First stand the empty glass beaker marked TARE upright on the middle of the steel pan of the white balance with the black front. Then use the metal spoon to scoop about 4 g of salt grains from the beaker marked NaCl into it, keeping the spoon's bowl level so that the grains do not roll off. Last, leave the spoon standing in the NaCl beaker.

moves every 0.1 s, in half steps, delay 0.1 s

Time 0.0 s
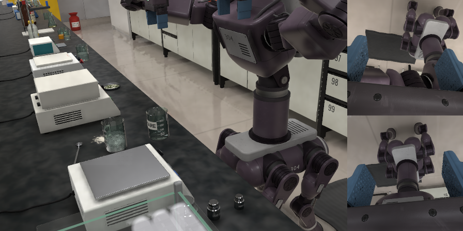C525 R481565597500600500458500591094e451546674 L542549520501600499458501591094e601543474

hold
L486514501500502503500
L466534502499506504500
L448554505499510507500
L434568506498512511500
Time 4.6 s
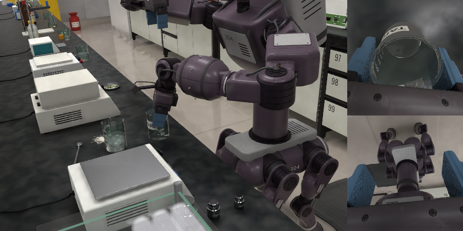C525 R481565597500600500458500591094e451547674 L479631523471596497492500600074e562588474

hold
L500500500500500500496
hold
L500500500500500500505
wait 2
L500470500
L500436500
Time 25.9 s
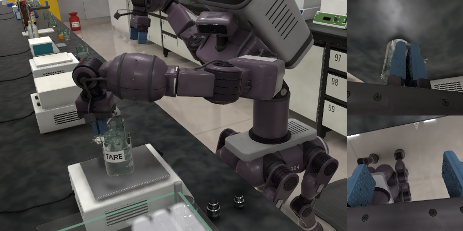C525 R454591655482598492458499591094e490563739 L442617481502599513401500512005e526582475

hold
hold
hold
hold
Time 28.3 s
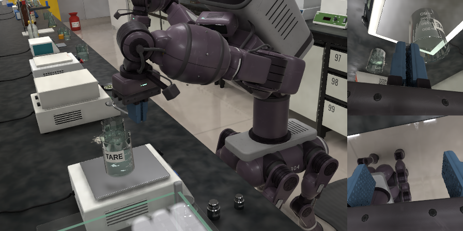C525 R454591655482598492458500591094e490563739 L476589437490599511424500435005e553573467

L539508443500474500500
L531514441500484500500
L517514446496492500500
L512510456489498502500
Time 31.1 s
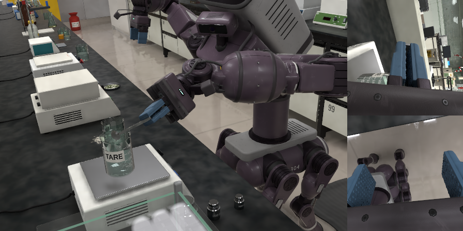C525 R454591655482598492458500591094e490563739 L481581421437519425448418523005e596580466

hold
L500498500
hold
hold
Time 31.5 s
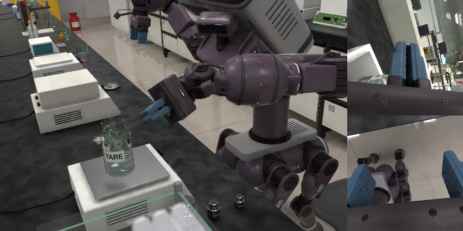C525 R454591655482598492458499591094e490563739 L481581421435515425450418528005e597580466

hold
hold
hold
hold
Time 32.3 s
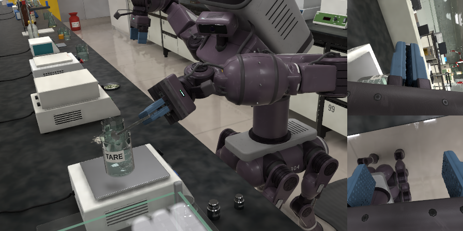C525 R454591655482598492458499591094e490563739 L481580421435515425450418528005e596580466

L500496500506494494500
L501490497513488490500
L499486498519484485500
L500486500524480482500
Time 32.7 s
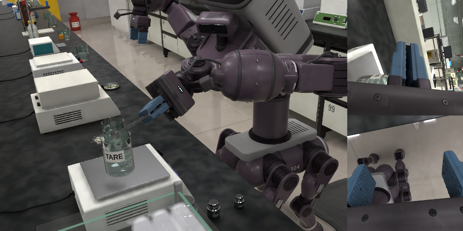C525 R454591655482598492458499591094e490563739 L482579420441523423444419519005e595579466

L501486502526478481500
L501484502524478482500
L501482502524480482500
L501484502526480481500
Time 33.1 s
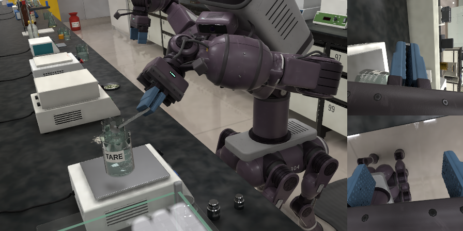C525 R454591655482598492458499591094e490563739 L482576420458544421432427495005e585578464

L499484505523480480500
L492484514522482478500
L472486544515494473500
L453490575507508468500e428484507
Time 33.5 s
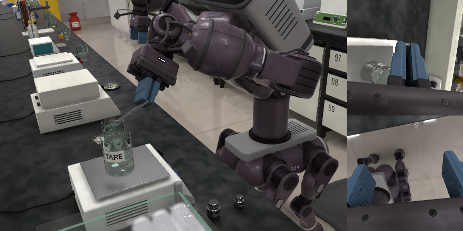C525 R454591655482598492458499591094e490563739 L479572425478564427422444474005e568576464

L445494592502514467500e430480510
L445496592500516468500e428480516
L445502592501518469500e428484519
L445508592500518472500e433486520
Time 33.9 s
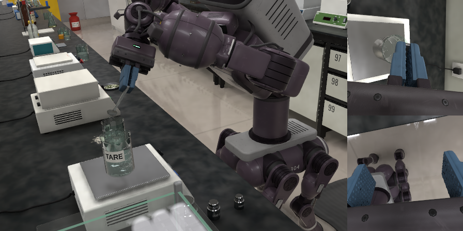C525 R454591655482598492458499591094e490563739 L469571442485569429409462482005e557573466

L450514593497516474500
L452524592495516475500
L452532590494516478500
L455536590493514481500e441500525
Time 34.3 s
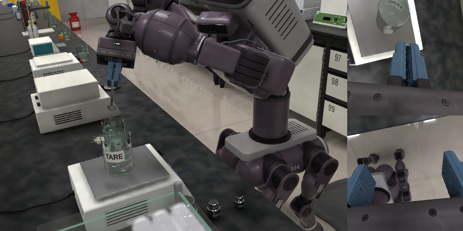C525 R454591655482598492458499591094e490563739 L457575462490570429402480495005e542571471

L458538591491514484500e444496528
L460540590491514484500e445498529
L460544587491514484500e447494533
L463546584489514485500e448488537
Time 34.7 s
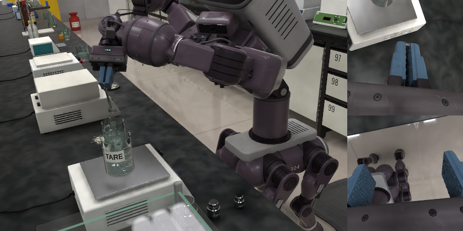C525 R454591655482598492458499591094e490563739 L448584482491566426400493506005e529570477

L474550568483510491500e458492531
L488558551478504499500e467494526
L497564534476502502500e475494521
L501562530476500502500e479494519
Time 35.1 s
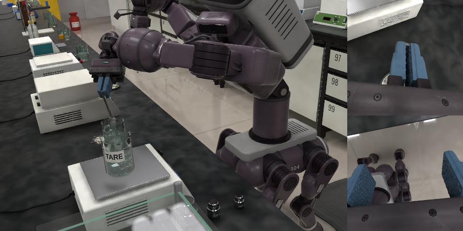C525 R454591655482598492458499591094e490563739 L444598496489553416401500513005e518568485

L503552521480500502500e479500516
L503544512487500501500e484504512
L500540504
L498534501503500501500
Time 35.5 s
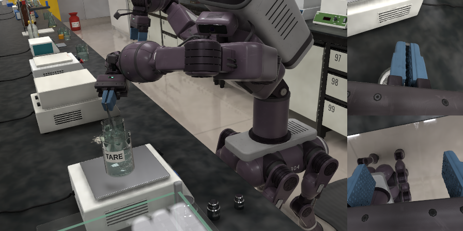C525 R454591655482598492458499591094e490563739 L444607499489544411401500513005e515568487

L498526497513500499500
L500518493521500497500
L500508488530500496500
L497498483535500496500
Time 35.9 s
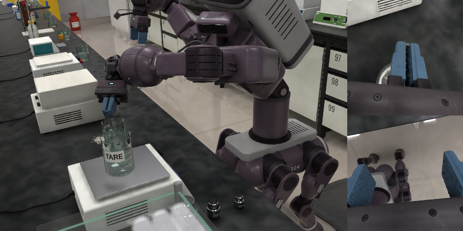C525 R454591655482598492458500591094e490563739 L444612498489554417401500513005e515571486

L497490474536500495500
L496486470538500494500e530494480
L495488468538500494500
L496494470536502495500
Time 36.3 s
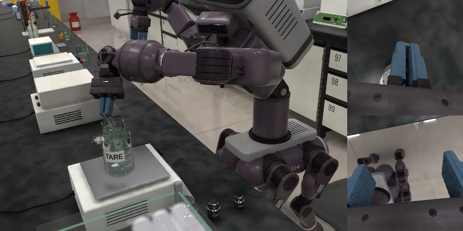C525 R454591655482598492458500591094e490563739 L443610493492576435401500512005e521572481

L496504472536502495500
L497510474537500497500
L496512477537500497500
L497514479536500495500
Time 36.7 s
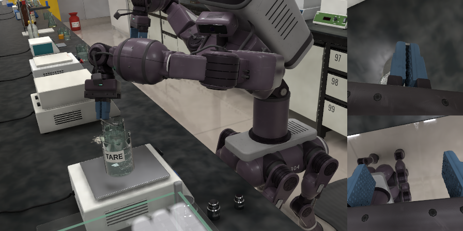C525 R454591655482598492458500591094e490563739 L442611486495592462401500513005e526575477

L496516481536500495500
L498520485536500495500
L499520487536500495500
L498516489536500495500e502512496
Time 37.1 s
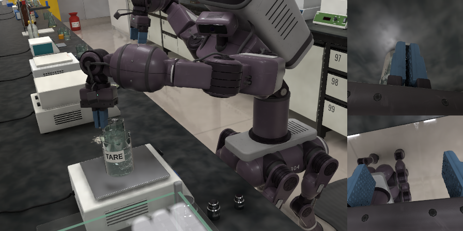C525 R454591655482598492458500591094e490563739 L442615483499599489401500513005e527579475

L498512492533500497500
L499504494529500497500
L500504496521500497500
L501504497515500498500
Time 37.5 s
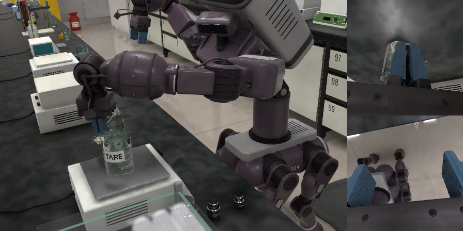C525 R454591655482598492458499591094e490563739 L442617481501600509401500512005e527581475

hold
L500500500502500499500
hold
hold
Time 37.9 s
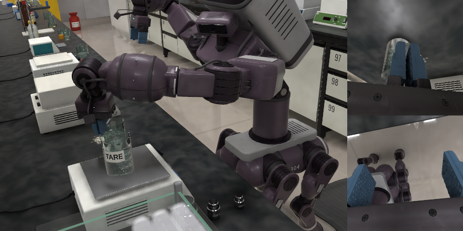C525 R454591655482598492458500591094e490563739 L442617481502599514401500513005e526582475

hold
L501472490
L502444480
L504424475
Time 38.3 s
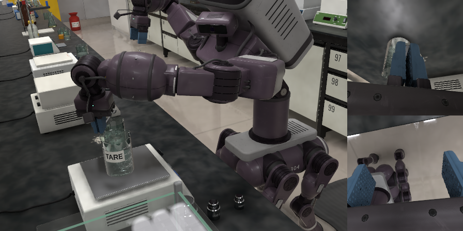C525 R454591655482598492458499591094e490563739 L442613480502599514401500512005e526582475

L506420471
L510420464500496500500
L515426459500490500500e500462512
L529440451500482500500
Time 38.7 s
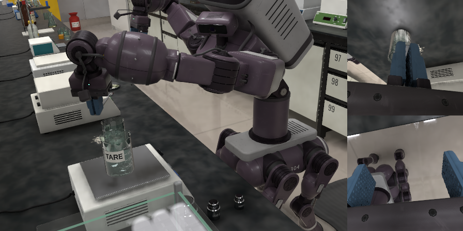C525 R454591655482598492458499591094e490563739 L443596473501599514401500510005e525576478

L542456445500472500500
L548480442500466500500
L549494444502464499500
L550500446501464497500
